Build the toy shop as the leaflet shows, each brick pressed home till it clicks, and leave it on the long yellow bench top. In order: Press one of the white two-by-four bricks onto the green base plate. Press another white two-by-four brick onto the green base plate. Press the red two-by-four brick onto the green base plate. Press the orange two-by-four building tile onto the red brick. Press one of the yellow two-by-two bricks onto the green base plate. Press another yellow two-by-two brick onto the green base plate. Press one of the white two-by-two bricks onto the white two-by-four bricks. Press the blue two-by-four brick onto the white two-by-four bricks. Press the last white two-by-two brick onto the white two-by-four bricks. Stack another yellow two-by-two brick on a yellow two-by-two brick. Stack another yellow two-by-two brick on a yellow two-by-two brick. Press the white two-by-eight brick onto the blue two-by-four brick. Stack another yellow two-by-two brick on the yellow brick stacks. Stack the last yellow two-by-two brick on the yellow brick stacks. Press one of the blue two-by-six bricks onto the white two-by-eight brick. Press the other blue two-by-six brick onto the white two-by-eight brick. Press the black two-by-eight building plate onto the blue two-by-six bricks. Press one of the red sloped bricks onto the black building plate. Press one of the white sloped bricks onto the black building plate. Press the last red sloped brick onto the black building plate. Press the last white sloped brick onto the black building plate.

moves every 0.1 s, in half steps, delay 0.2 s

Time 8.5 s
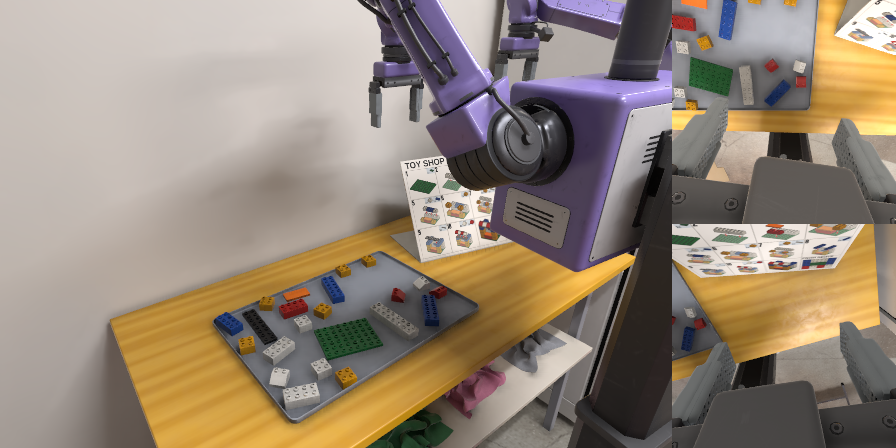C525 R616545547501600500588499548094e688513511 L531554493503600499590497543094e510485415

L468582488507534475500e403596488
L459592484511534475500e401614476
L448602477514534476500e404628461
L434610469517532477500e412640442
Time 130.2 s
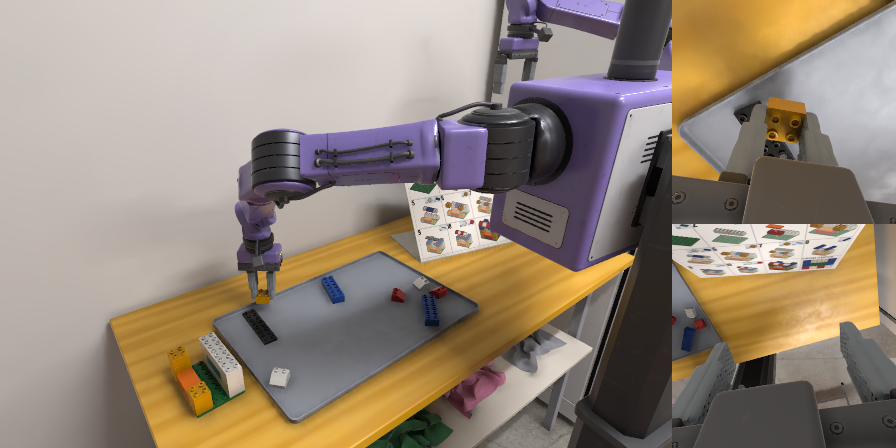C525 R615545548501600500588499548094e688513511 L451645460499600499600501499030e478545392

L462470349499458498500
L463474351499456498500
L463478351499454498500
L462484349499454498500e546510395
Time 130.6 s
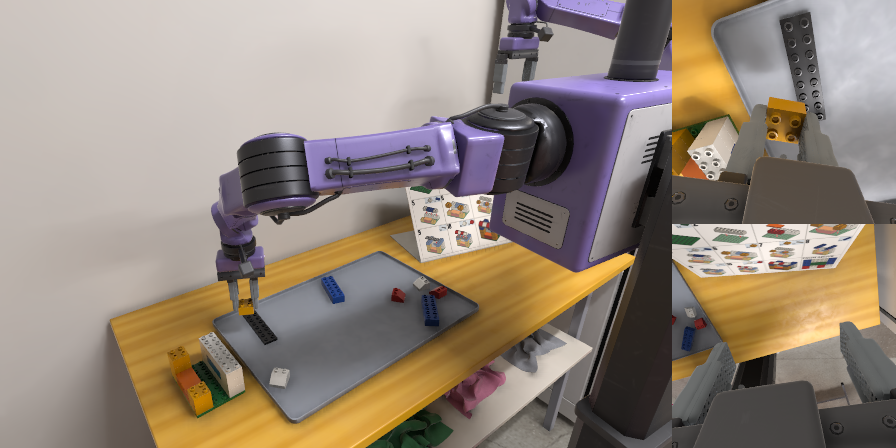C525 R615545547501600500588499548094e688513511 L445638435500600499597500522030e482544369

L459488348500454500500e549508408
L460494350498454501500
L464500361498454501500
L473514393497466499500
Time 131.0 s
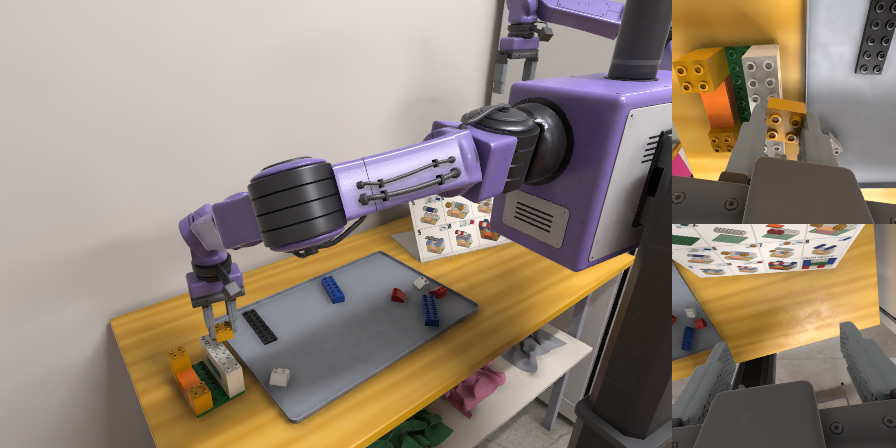C525 R615545547501600500588499548094e688513511 L439635409501600500588500548030e490546352

L482524428
L489522465
L494514485
hold
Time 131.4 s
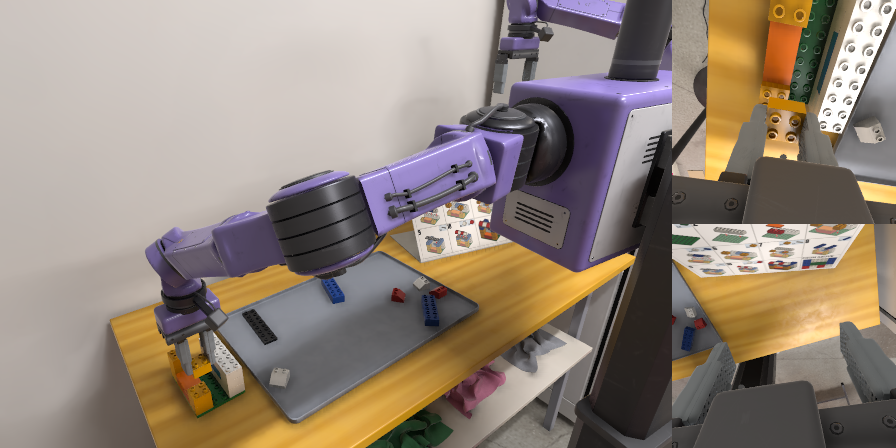C525 R615545547501600500588499548094e688513511 L435638392501600499578500563030e494546348

hold
hold
L502512499
L502526499
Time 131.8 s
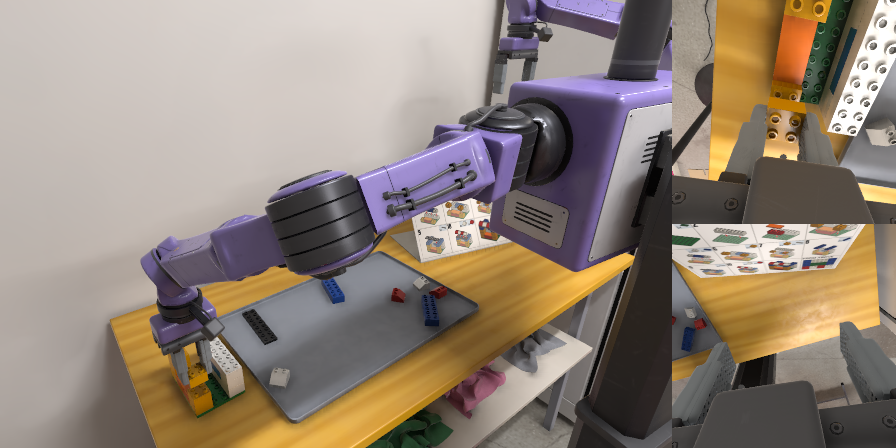C525 R615545548501600500588499548094e688513511 L435639391501600499578500563030e494546348

L502532499
L500528500
L500520500
L500512500
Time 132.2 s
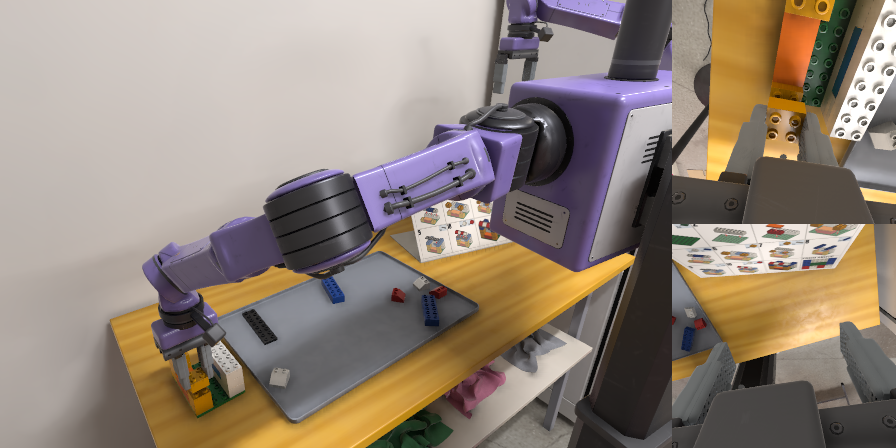C525 R615545548501600500588499548094e688513511 L435643391501600499578500563030e492546350

hold
L501502502
hold
hold
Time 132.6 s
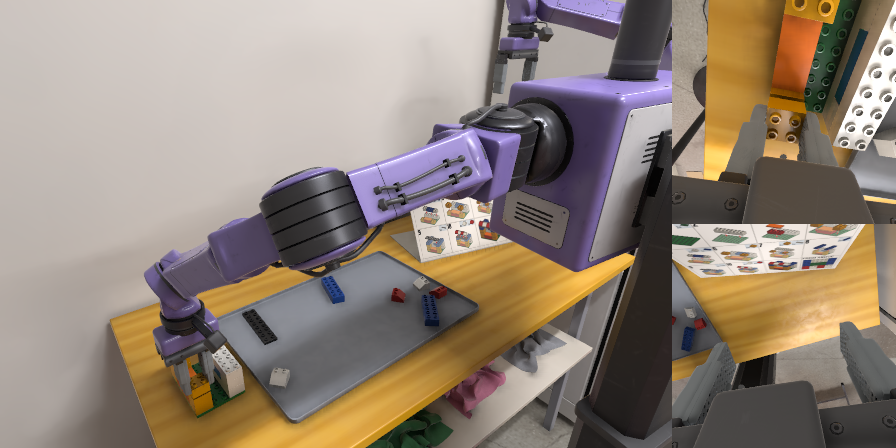C525 R615545547501600500588499548094e688513511 L435645391501600499578500563030e492546350

L501500502
L501498502
L500496500
L498496501
L500498500
L500502500
L500504500
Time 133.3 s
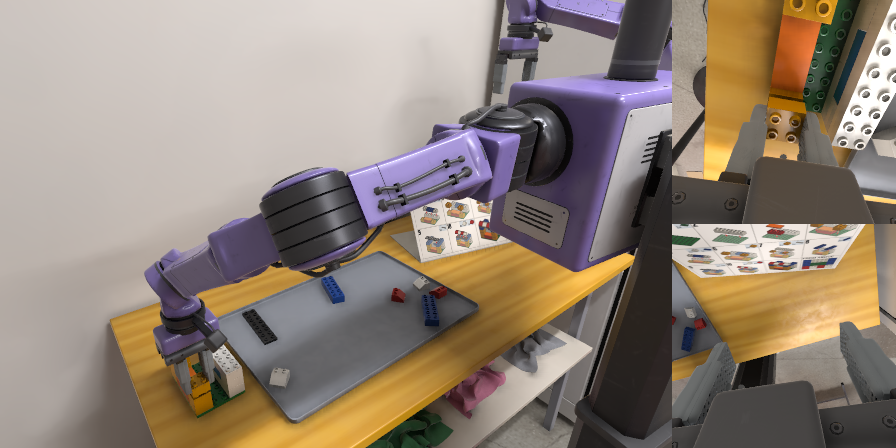C525 R615545548501600500588499548094e688513511 L435644391501600499578500563030e492546350

L500506500
hold
L500504500
hold
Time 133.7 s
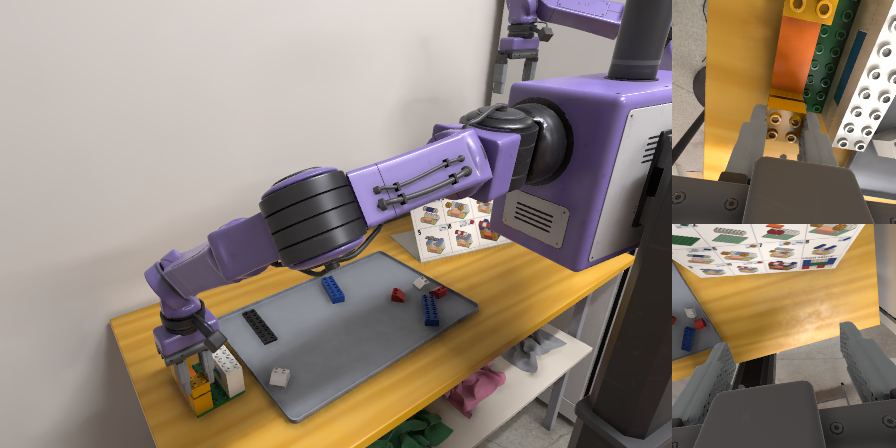C525 R615545548501600500588499548094e688513511 L435645391501600499578500563030e492546351

hold
L500510500
L500516500
L500520500
L500524500
L500524500
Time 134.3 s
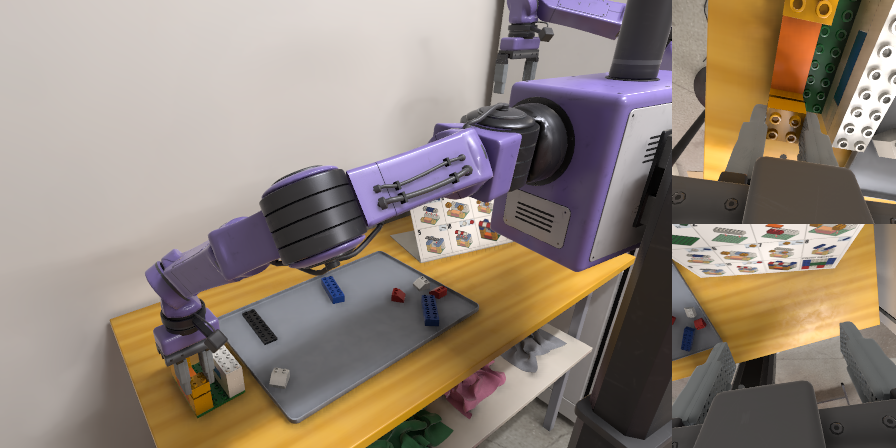C525 R616545547501600500588499548094e688513511 L435645391500600498578501563030e491546351

L499516498502500499500
L499510498
L499502498
hold
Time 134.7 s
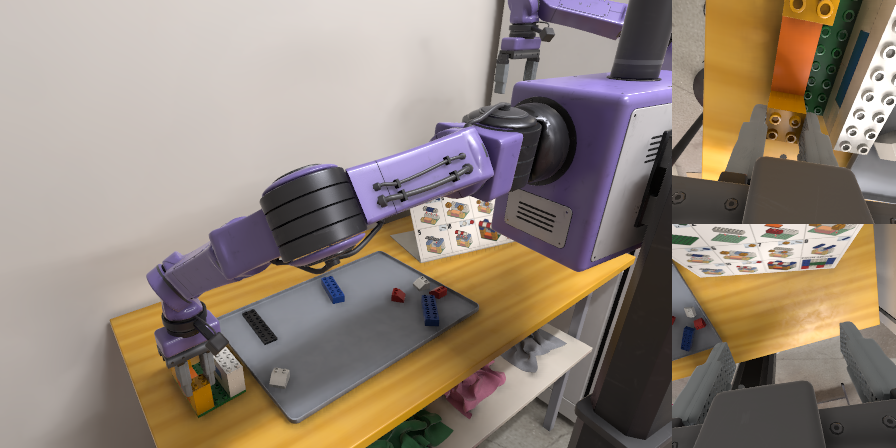C525 R616545547501600500588499548094e688513511 L435646391500600499578501563030e491546352

hold
L500502500
hold
hold
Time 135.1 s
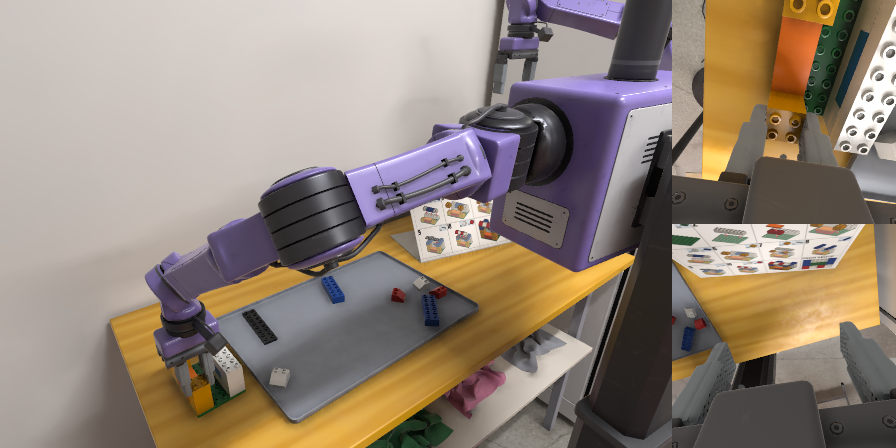C525 R615545547501600500588499548094e688513511 L435646391501600499578500563030e491546351

L500502500500500500514
L500502500500500500510
hold
hold
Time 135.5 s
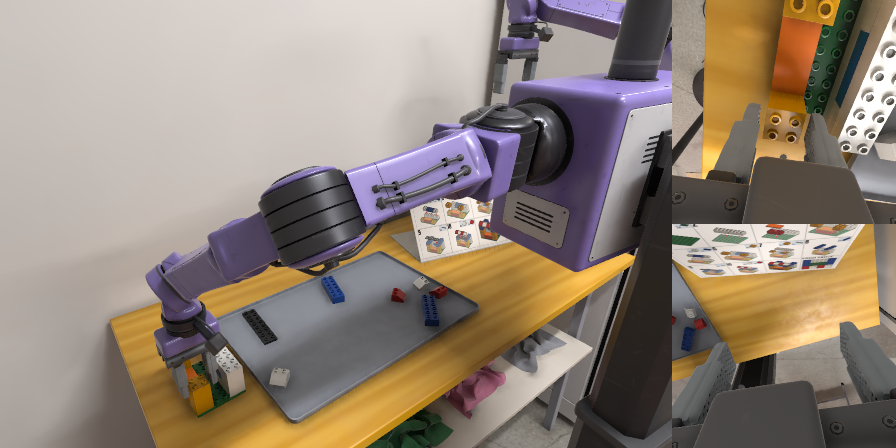C525 R615545548501600500588499548094e688513511 L435646391501600499578500563040e491546351

L500494500
L503476501
L510458506502502499500
L543450524500506500500
L580458544500514500500
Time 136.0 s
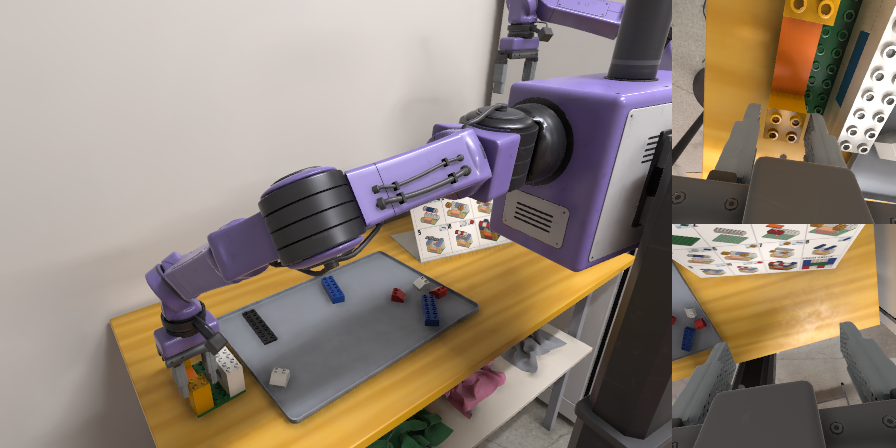C525 R615545548501600500588499548094e688513511 L435644391501600499578500563040e493546349

L616476565500520500500
L631494575500526500500
L638504580499528498500
L640510579499528498505
